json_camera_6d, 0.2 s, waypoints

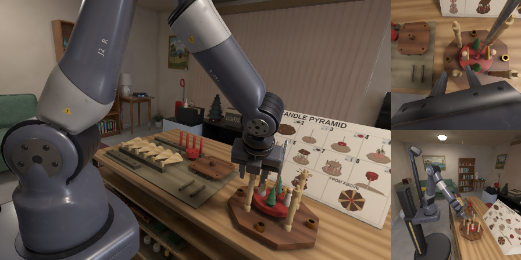R 157 126 537, 12 70 70, 93 17 -33, 44. Base. Camera 1287, 7 -95 -30
{"arm": {"position": [0.157, 0.126, 0.537], "rotation": [0.353, -0.694, 0.628, 0.928, 0.172, -0.331], "gripper": 0.044}, "base": [0.000, 0.000, 0.000]}

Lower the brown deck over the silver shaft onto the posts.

{"arm": {"position": [0.159, 0.116, 0.534], "rotation": [0.352, -0.695, 0.627, 0.928, 0.171, -0.332], "gripper": 0.044}, "base": [0.000, 0.000, 0.000]}
